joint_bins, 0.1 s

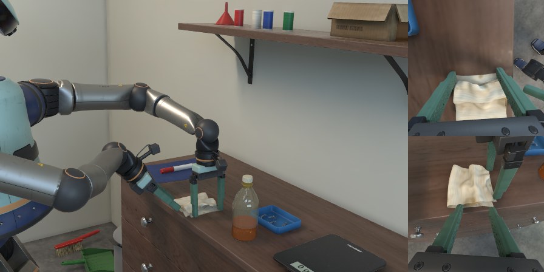R joints 68 -18 -94 78 -154 70 74, 425 253 33, 60 40 -69, 53 -85 -3, 48. L joints 86 45 -97 80 -91 76 -11, 524 271 14, 6 -4 -100, -72 -69 -1, 75. Torso joints 305. Camera 727 -935 581, -17 95 -28, 98 19 3

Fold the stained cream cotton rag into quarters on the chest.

129 127 128 123 129 124 124 123 128 128 128 128 128 128 128 241 128
